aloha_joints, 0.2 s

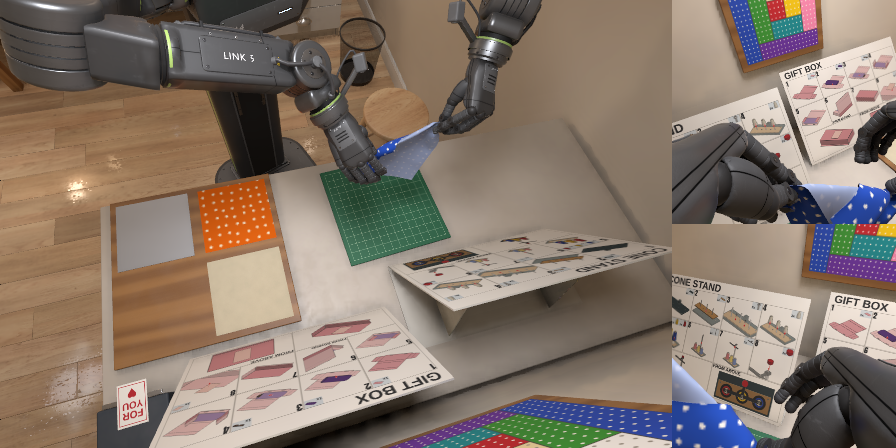R joints 119 30 -119 118 52 -53 140, 535 -7 1107, 19 54 -82, 94 -34 0, 31, tips 13 17 104, 18 61 105, 3 62 106, -11 62 102, -23 63 91. L joints 108 48 -100 97 108 -48 33, 561 102 1159, -18 -44 -88, -93 37 0, 0, tips 12 -41 103, 19 -44 106, 3 -39 105, -10 -38 102, -23 -40 92. Torso joints 768. Base. Camera 766 -301 1633, -29 28 -91, 57 82 6
[1.882, 0.842, -1.739, 1.687, 1.889, -0.829, 0.577, 0.00, 0.012, -0.041, 0.103, 0.019, -0.044, 0.106, 0.003, -0.039, 0.105, -0.010, -0.038, 0.102, -0.023, -0.040, 0.092, 2.082, 0.518, -2.085, 2.064, 0.901, -0.931, 2.445, 0.39, 0.013, 0.017, 0.104, 0.018, 0.061, 0.105, 0.003, 0.062, 0.106, -0.011, 0.062, 0.102, -0.023, 0.063, 0.091, 0.768, 0.000, 0.000, 0.000]

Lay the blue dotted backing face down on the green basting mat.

[1.883, 0.842, -1.739, 1.688, 1.888, -0.829, 0.578, 0.00, 0.020, -0.079, 0.072, 0.014, -0.014, 0.089, 0.005, -0.025, 0.096, -0.010, -0.038, 0.102, -0.023, -0.040, 0.092, 2.070, 0.578, -2.089, 2.104, 0.838, -0.912, 2.464, 0.39, 0.013, 0.017, 0.104, 0.017, 0.061, 0.105, 0.004, 0.062, 0.105, -0.011, 0.062, 0.102, -0.023, 0.063, 0.091, 0.768, 0.000, 0.000, 0.000]
